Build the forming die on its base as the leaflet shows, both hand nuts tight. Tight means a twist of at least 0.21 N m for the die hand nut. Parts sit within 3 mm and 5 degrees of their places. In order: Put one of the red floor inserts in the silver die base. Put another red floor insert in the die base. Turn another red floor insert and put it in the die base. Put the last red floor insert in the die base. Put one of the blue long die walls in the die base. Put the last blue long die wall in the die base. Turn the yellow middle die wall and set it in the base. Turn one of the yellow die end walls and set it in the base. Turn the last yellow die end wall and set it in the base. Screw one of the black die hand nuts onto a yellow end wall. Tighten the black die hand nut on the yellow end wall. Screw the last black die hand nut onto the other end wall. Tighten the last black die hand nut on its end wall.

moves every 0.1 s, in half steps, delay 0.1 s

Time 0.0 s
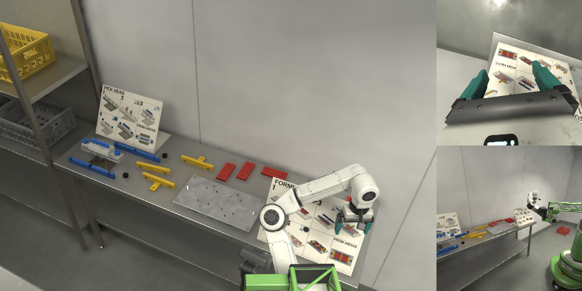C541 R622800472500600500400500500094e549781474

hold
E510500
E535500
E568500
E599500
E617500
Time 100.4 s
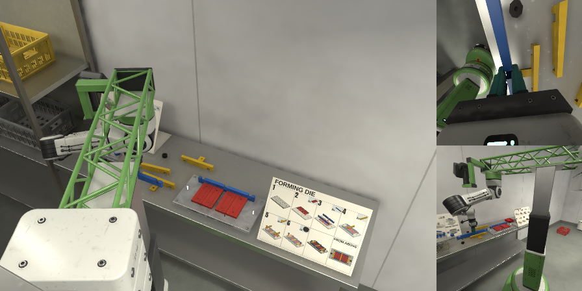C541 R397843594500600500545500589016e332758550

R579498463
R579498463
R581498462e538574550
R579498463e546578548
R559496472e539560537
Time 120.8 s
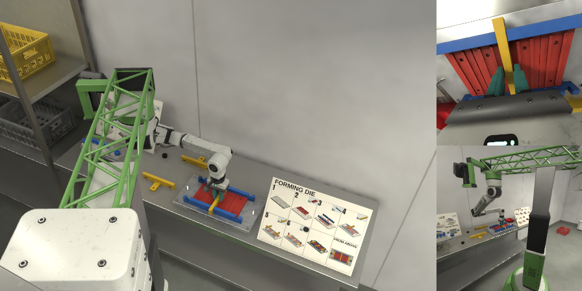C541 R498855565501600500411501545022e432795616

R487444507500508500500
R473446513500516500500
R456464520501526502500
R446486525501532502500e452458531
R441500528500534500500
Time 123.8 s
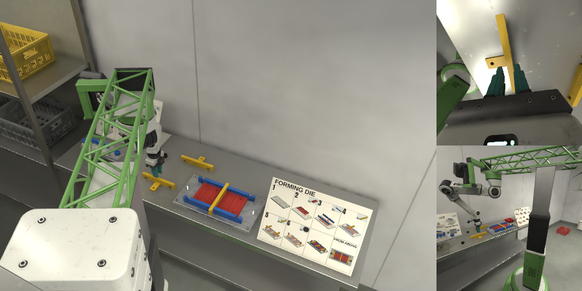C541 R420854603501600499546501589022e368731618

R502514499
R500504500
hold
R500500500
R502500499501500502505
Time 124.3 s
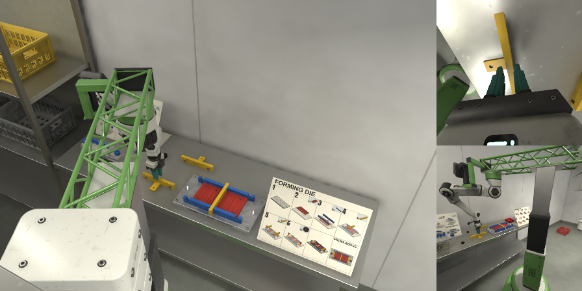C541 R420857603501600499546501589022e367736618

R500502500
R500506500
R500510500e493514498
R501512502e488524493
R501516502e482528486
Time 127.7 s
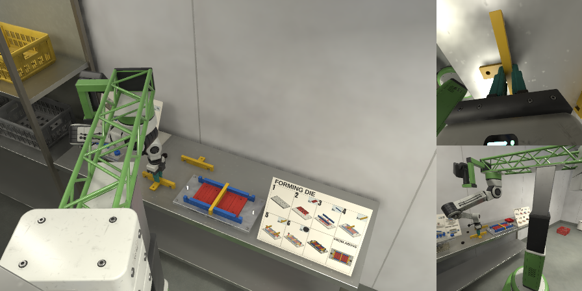C541 R420862604500600500546500589015e346770585

R500438500
R501430498
R509426496500498500500
R522430490500492500500
R546452479500482500500
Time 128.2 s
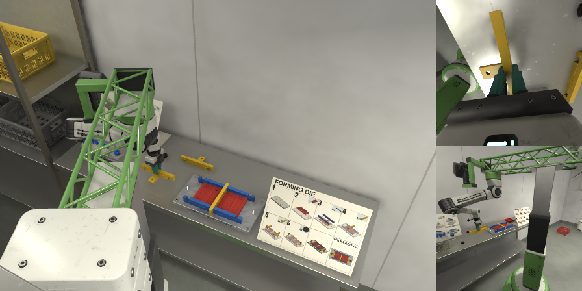C541 R421846604500600500546500589015e344762587

R567478470500472500500
R578494465500468500500
R577498463500468500500e565566549
R577498461500468500500e571564549
R577500463500468500500
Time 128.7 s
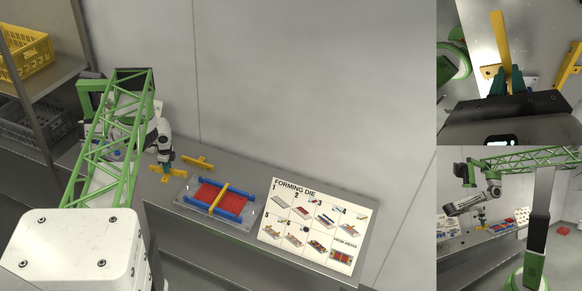C541 R437840596500600500523500597015e355773596

R577500463500468500500
R577500463500468500500e589564532
R577500461500468500500e595540545
R575500462500470500500e601520554
R575498462500470500500e605512553
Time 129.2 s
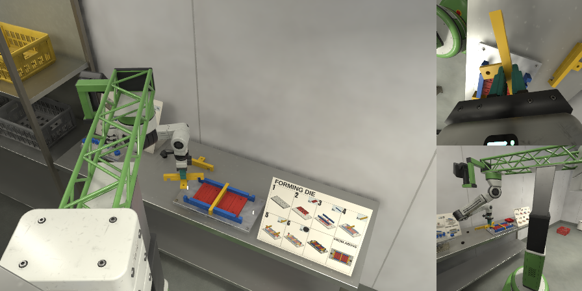C541 R457841586499600500494500600015e378789607

R575498464499468498500e607508544
R577498463499468498500e610504539
R577498463500468500500e613500534
R577496463500468500500e615494528
R578498465499468498500e611488522
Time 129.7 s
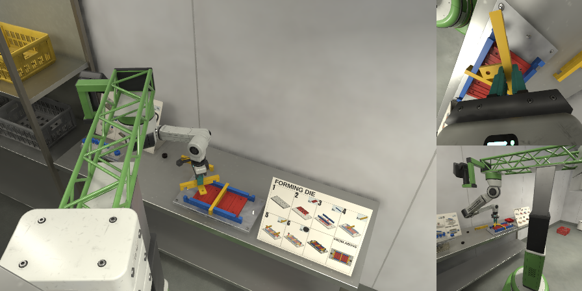C541 R477841576499600500466500594015e407791618

R577498463499468498500e606492511
R577498463500468500500e604494501
R579496461499468498500e601494492
R577498463499468498500e590504482
R575498462499468498500e584508474
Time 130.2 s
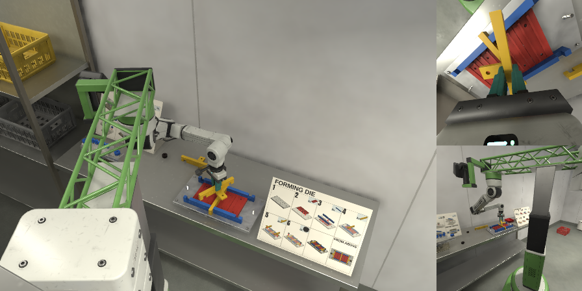C541 R498841566499600500440499580015e436789620

R575498462500468500500e587494477
R577498463500468500500e585490476
R578500465499468498500e576500467
R572504466499470498500e563508463
R563510471499474498500
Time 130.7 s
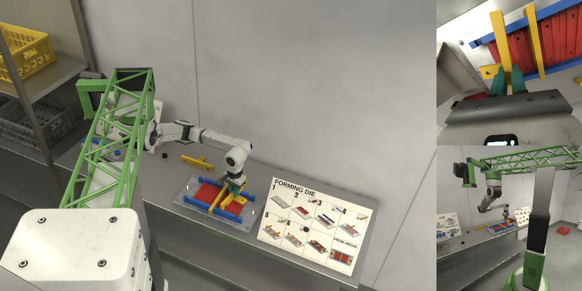C541 R518841556499600500419499559015e458790612

R542522480499482498500
R520534490499490498500
R506536498
R501528502
R501514502
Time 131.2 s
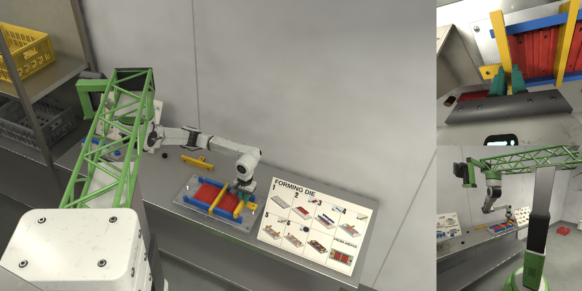C541 R527848551500600499411500546015e465793605

hold
hold
hold
R500498500
R500502500
R500506500
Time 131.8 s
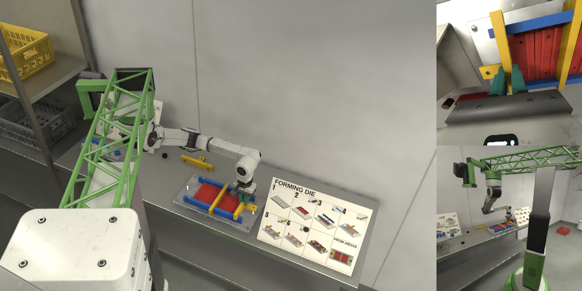C541 R528850552500600499411500546015e464794605

R500508500
R502508499
R502510499502498499500
R502510499
R500508500
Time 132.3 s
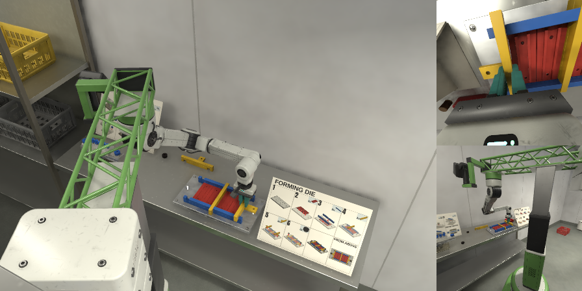C541 R528853552500600500411500546015e464795604

R500506500
Re502496501
R500500500
hold
hold
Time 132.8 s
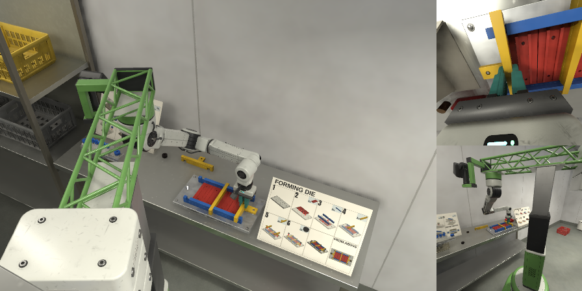C541 R528855552500600500411500546015e464795604

hold
R500500500
R502502499
R502504499
R502508499
R500510500
R500512500
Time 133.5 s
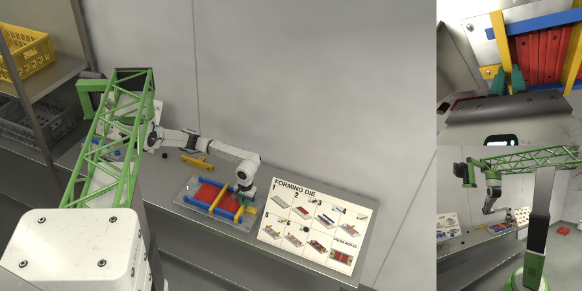C541 R528856552500600500411500546015e464796604

R500510500
R500508500
R500506500
R500504500
hold
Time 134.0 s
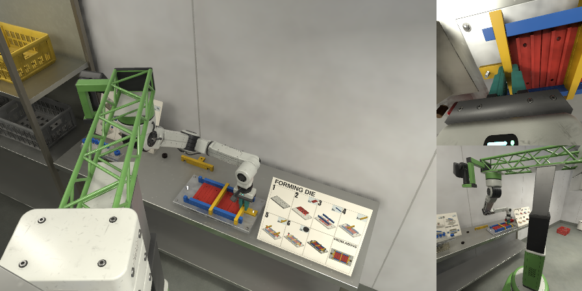C541 R528859552500600500411500546015e463797603

R500502500
hold
hold
R500504500500500500515
R500504500500500500507
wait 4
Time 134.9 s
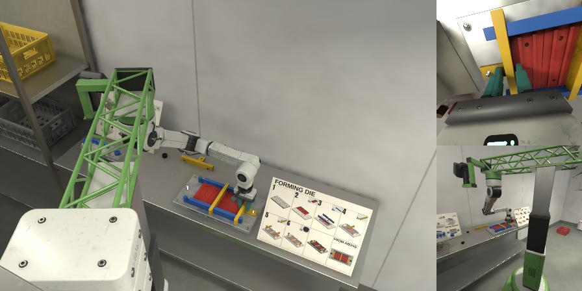C541 R528859552500600500411500546028e463797603

hold
hold
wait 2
R500488500
R500474500
R500460500
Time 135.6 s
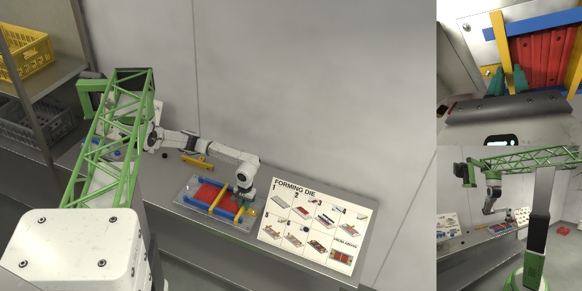C541 R528858552500600500411500546022e463797603

R497450503500502500500e508478516
R489444513500508500500
R479446528500516500500
R467466546498524501500
R457486557498532501500
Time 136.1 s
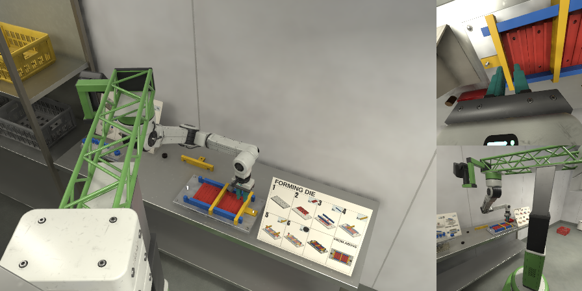C541 R525845556501600500415501553022e462792608

R455498564500534500500e441476544
R455500564501534502500e443472542
R457500563501534502500e442472538
R454500562500534500500e439474535
R454500562500534500500
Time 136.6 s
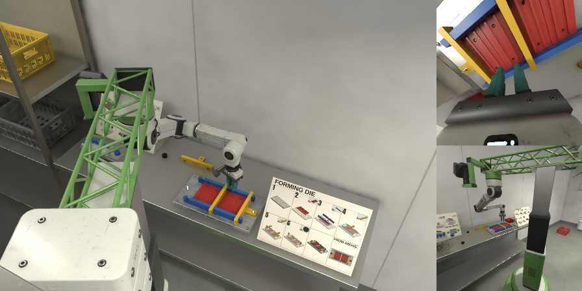C541 R513845572500600499435501576022e447786619

R455500564500534500500
R455500564501534502500
R455502564500534500500
R455502564500534500500
R455500564500534500500e441462518
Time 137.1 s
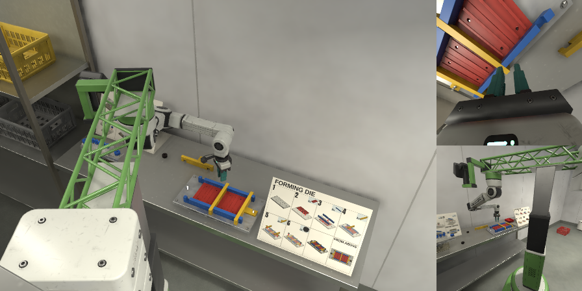C541 R501845589500600499462501593022e430779627

R457500563501534502500
R457500563501534502500
R457500563500534500500
R454500562500534500500
R455500564500534500500
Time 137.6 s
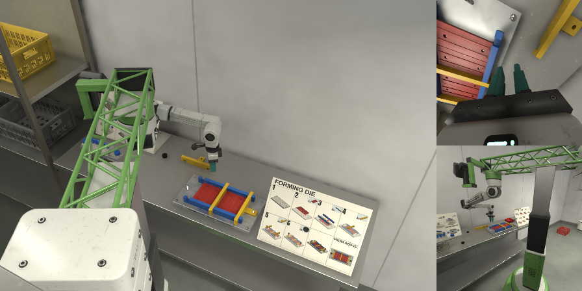C541 R490845606500600499493501600022e414770630

R457500563500536500500e451466503
R457498563500536500500e455464502
R456498561500534500500e456468499
R455500564500534500500
R455502564500534500500
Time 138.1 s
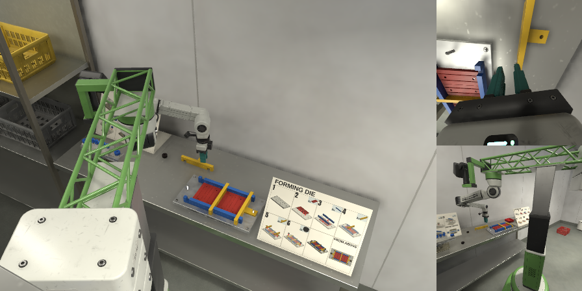C541 R478845623500600499524501597022e401762631

R458510559502532499500
R464522551502528499500
R478536533500518500500
R490546515
R497542503e505520497
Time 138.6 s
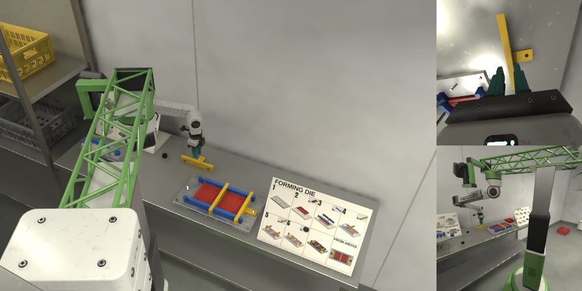C541 R469851636500600499546501589022e393760629

R500532500e508512500
R502516499e506506500
hold
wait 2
R500502500500500500505
R500506500
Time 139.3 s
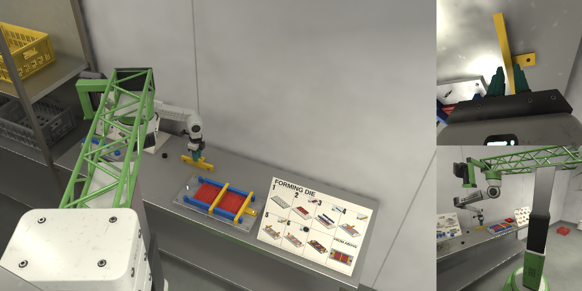C541 R469857636500600499546501589022e395764628

R500510500
R499514498
R499518498
R500520500
R500518500
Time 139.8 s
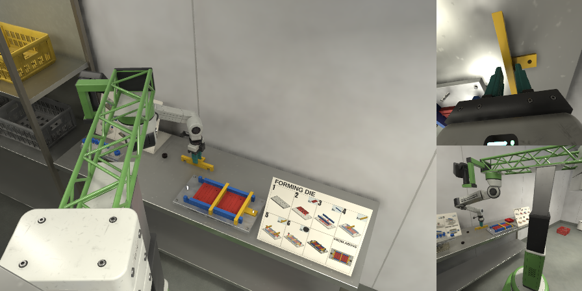C541 R469860636500600499546501589027e395766628

R499514498
R499510498
R498508501
hold
hold
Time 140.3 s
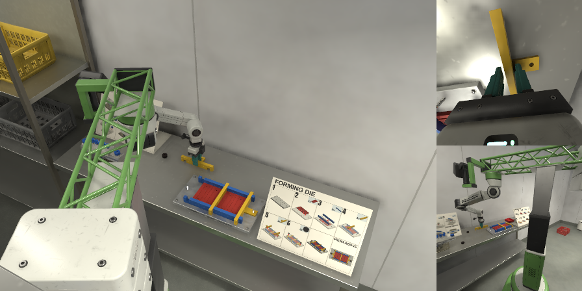C541 R469864636500600499546501589027e396768627

hold
R500498500502500499472
hold
hold
hold
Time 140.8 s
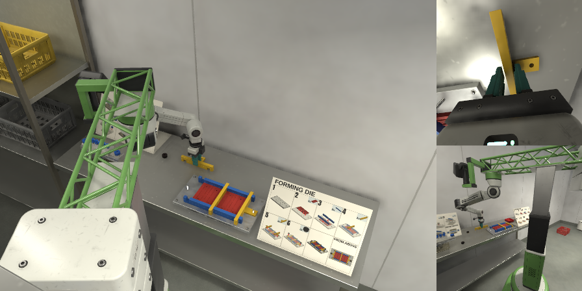C541 R469864636500600500546500589020e395768627

hold
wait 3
R502490499
R500478500
R500462500
R500450500
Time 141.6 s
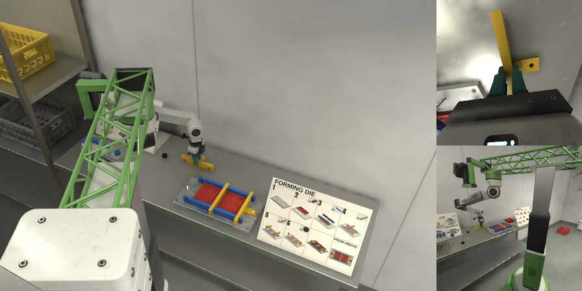C541 R469862636500600500546500589015e395767627

R500436500e490460509
R501426498e490454509
R500424492500494500500e487452507
R500430484500486500500
R499454473500478500500
